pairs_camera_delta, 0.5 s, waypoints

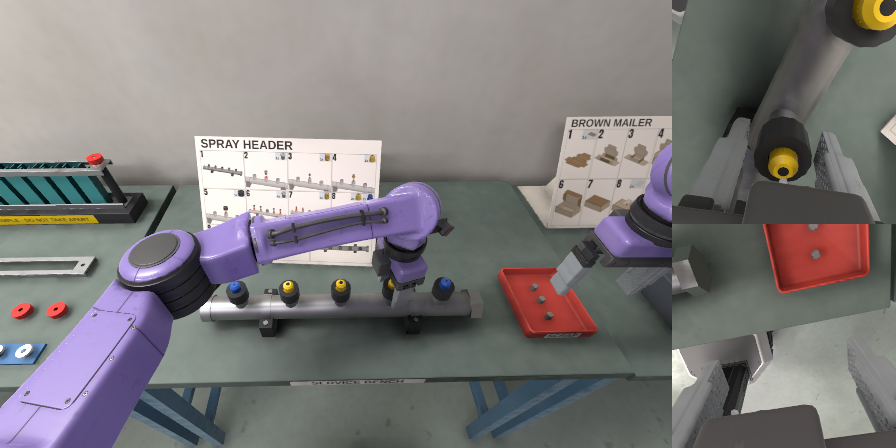R 396 91 469, 0 70 71, 100 0 0, 94. L 110 125 596, 0 70 72, -29 -69 67, 52. Base. Head 0 46. Camera 621, 0 -70 -72

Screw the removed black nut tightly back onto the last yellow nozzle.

R: position x=-1 y=+0 z=+0 rotation rx=+0.0 ry=+0.3 rz=+0.3 grip=-1 | L: position x=+0 y=+0 z=+0 rotation rx=+0.0 ry=-44.8 rz=-45.9 | base forward=-1 left=+0 turn_left=+0.0
